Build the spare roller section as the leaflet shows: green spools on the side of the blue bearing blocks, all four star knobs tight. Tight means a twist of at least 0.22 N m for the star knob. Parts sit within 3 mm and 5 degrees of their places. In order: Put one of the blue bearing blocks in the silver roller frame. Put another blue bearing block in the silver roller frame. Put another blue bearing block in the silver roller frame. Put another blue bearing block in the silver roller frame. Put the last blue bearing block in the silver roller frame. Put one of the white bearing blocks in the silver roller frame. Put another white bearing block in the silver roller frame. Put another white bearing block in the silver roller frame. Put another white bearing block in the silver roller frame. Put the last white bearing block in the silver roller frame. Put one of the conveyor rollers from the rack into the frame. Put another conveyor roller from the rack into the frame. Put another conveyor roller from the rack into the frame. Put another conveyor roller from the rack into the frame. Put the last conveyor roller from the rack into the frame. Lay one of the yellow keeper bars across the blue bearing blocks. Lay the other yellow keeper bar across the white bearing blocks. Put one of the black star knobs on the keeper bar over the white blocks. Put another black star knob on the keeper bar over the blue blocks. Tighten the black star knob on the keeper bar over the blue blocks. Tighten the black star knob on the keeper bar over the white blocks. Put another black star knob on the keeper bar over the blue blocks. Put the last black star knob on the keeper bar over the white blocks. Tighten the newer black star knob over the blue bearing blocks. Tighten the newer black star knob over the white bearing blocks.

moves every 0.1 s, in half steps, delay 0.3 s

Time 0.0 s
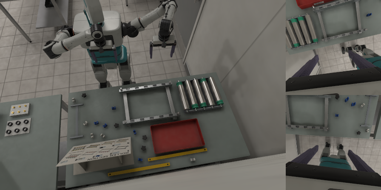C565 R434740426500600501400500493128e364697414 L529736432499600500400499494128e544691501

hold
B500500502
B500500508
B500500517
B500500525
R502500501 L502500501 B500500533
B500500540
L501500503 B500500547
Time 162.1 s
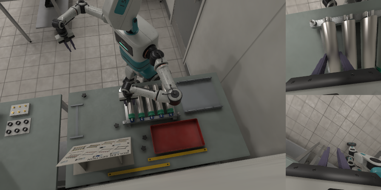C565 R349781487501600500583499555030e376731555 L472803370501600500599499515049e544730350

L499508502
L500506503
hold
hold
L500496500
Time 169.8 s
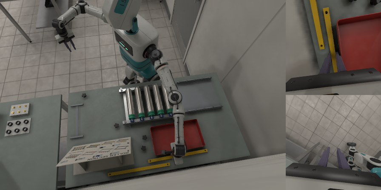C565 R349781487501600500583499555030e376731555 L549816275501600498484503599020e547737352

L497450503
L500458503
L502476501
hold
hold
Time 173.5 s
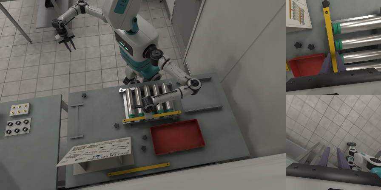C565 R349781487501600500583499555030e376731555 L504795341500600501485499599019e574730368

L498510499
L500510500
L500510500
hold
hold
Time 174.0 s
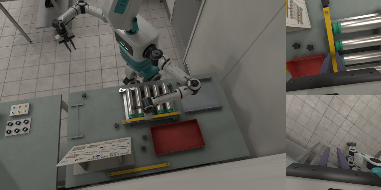C565 R349781487501600500583499555030e376731555 L504798341500600501485499599019e574730368

L500500500
hold
hold
hold
hold
L500498500
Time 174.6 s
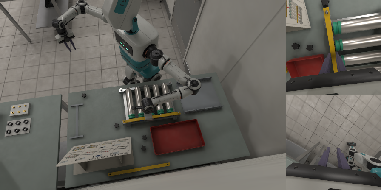C565 R349781487501600500583499555030e376731555 L504799341500600501485499599019e574730368

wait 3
L500500500500500500515
L500500500500500500508
hold
hold
L500494497
L500478487
L501470467496500499495
L501484426488500498500
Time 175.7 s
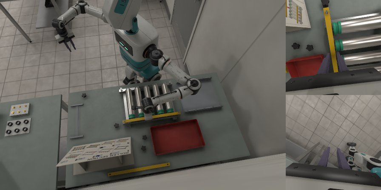C565 R349781487501600500583499555030e376731555 L504799341500600501485499599027e574730368

L501502390484500497495
L500514376484500497500
L500516376481500498496
L500516379481500498500
L500514379481500498496
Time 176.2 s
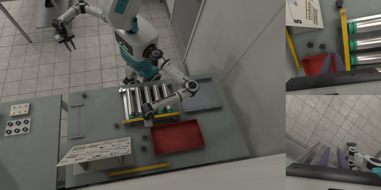C565 R349781487501600500583499555030e376731555 L504796319502600492485509599017e568731363

L500516376480500496500
L501514375480500496500
L498512375478500498500
L497512377478500498491e439506474
L500512376480500496500e428504475
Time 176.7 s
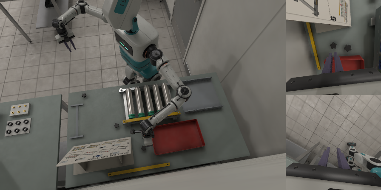C565 R349781487501600500583499555030e376731555 L504800286504597476486524596009e555733355

L502514389481500498500
L502524422486500499500
L501528454
L499518479
L499506494496500499500
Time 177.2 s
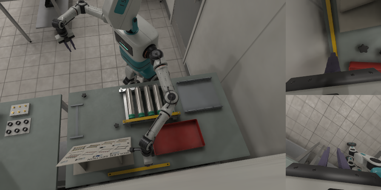C565 R349781487501600500583499555030e376732555 L505804259506593463486537592000e539735349

hold
hold
L501520498
L503540497
L500542497
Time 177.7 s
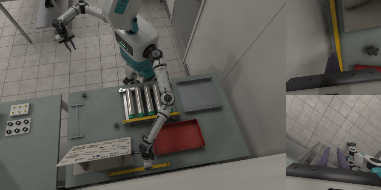C565 R349781487501600500583499555030e376731555 L505807255507592460486540591000e534737348

L498534499
L500520500
hold
hold
hold
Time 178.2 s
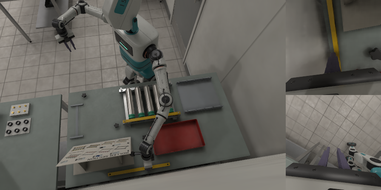C565 R349781487501600500583499555030e376731555 L505816255507592460486540591000e532740348

hold
L502504501
L502506501
L500508500
L499508507500498500500
L498508519502494501500
L497508529503490500500
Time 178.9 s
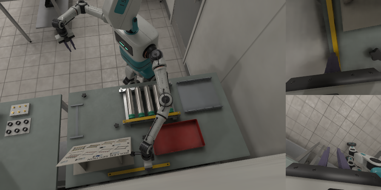C565 R349781487501600500583499555030e376731555 L505816255507591460486541590000e532741348

L501508531501488498500
L509508528501490498500
L520508524503494500500
L527508517
L531508512503498500500
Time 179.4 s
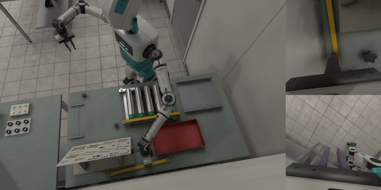C565 R349781487501600500583499555030e376731555 L504816260510591460479541589000e537740349

L534508509
L535508508
L535508508
L534508509
L528508507
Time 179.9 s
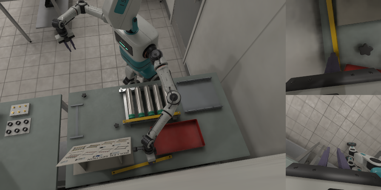C565 R349781487501600500583499555030e376731555 L512816264510591461477540589000e546738351

hold
L507508501
hold
hold
L503490500
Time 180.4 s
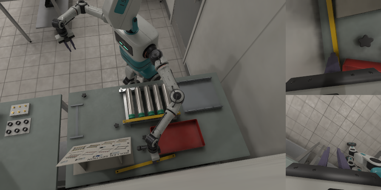C565 R349781487501600500583499555030e376731555 L516816265510592461477540589000e549738353

L500470500503500500522
L482454501517500504500
L469454506535500508534
L467462506535500508500
L474472507526500506500
L486484504513500503500
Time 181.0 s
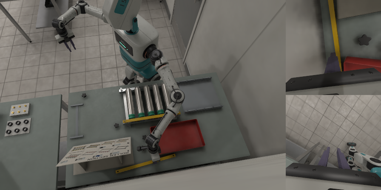C565 R350781487501600500583499555030e376731555 L515809266508595470476531592008e542737350

L494494501
L501500498500500500500
hold
hold
L500520500
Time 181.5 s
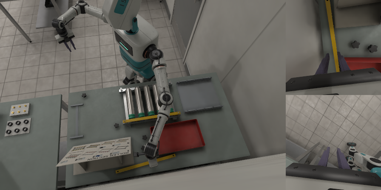C565 R349781487501600500583499555030e376731555 L510804267504599486476515596034e531735348

L502540501
L502550501
L502552501
L500546500
L501536498
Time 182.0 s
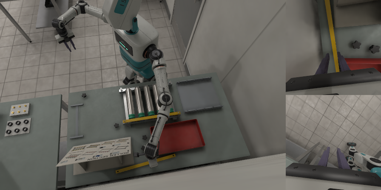C565 R349781487501600500583499555030e376731555 L510808267504599486476515596034e530737348

L500522500
hold
hold
L500506500500500500466
hold
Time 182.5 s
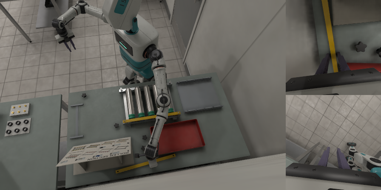C565 R349781487501600500583499555030e376731555 L510819267504599486476515596034e528742348

hold
hold
hold
hold
hold
hold
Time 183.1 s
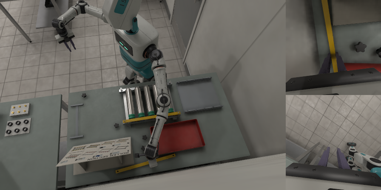C565 R349781487501600500583499555030e376731555 L510819267504599486476515596020e528742348

L501486498
L503468500
L504452501
L505440504
L512432507e531466499
L527434511500498500500
L553448520502498501500
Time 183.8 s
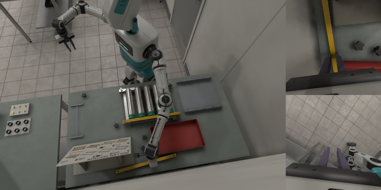C565 R349781487501600500583499555030e376731555 L511812267504599486476515596020e532738348

L577466526503498503500
L587478529506498502500
L586484531506496502500
L583484534506496502500
L584484539504498501500
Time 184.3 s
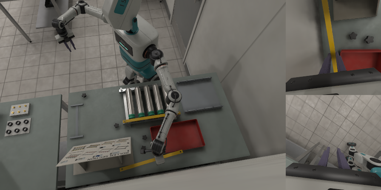C565 R349781487501600500583499555030e376732555 L525798272504599487475514596020e549733352

L573482553506498502500
L560480569507498503500
L537478584509500502500
L515478597509504502500
L490478602510504503500
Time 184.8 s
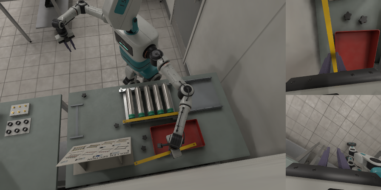C565 R349781487501600500583499555030e376732555 L544794282503600491472509596020e564731360

L471480600510504503500
L454484592509506502500e527502530
L442490584506510502500e518506522
L427494577503514503500
L419498571502514501500
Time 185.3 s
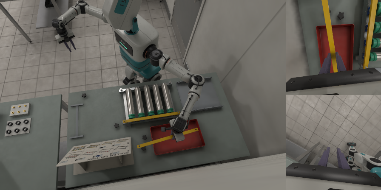C565 R349781487501600500583499555030e376732555 L547789307501600498475502597020e580728375

L415498567502514501500
L413496566503514503500
L413494563502514501500
L413494563502514501500
L413496563502514501500
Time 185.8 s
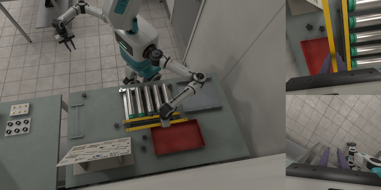C565 R349781487501600500583499555030e376731555 L525787330501600500487500599020e582729377

L415496560502514501500
L430498549502512501500
L447498534500508503500
L472498519500504503500
L492498507502502501500
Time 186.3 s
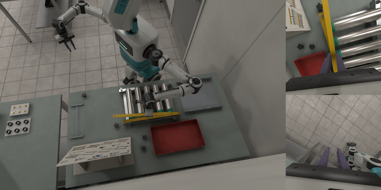C565 R349781487501600500583499555030e376731555 L504786345502600500499500600020e574729368

hold
hold
hold
B500500506
B500500516
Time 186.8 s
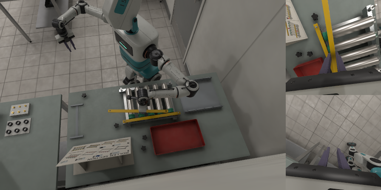C565 R349781487501600500583499555030e376731555 L497786350501600501503499600020e569730364

B500500529
R501500498 B500500540
R500500497 B500500549
L503500500 B500500558
R501500499 B500500565
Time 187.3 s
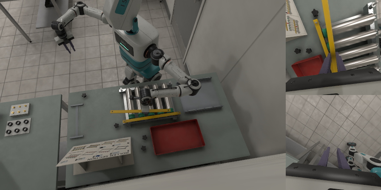C565 R349781478501600500580499560030e370731545 L505786350501600501496499600020e578730371

B500500571
B500500575
B500500577
B500500577
B500500575
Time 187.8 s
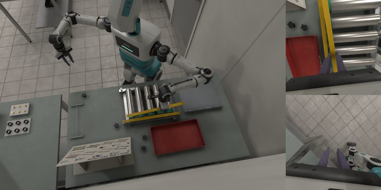C565 R353781448501600500565499576030e359732520 L533787356501600501476499597020e598730390

B500500572
B500500567
B500500560
B500500552
R498500500 B500500542
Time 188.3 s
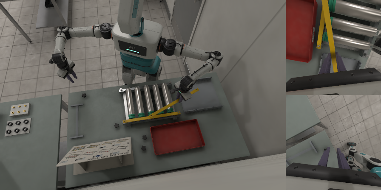C565 R369781406501600501539499592030e353732473 L569787375500600501447499585020e621730430

B500500531
L498498498 B500500520
R498500502 B500500509
L498498498
hold
